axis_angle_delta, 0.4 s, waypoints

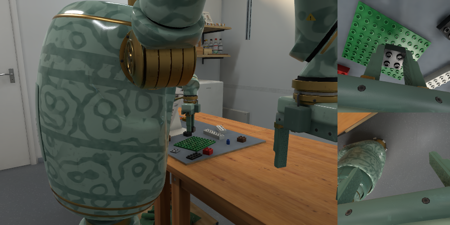R 294 -373 206, 0 0 -100, 0 -100 0, 110. L 419 383 81, 1 -1 -100, 68 73 0, 30. Base. Camera -37 -654 386, 31 93 -20, 95 -32 -1

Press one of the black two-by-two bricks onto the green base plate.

right position: 0.0 0.0 0.0
left position: 2.3 1.5 -1.7; rotation: -0.02 -0.02 -1.00 14.3; gripper: 2.1
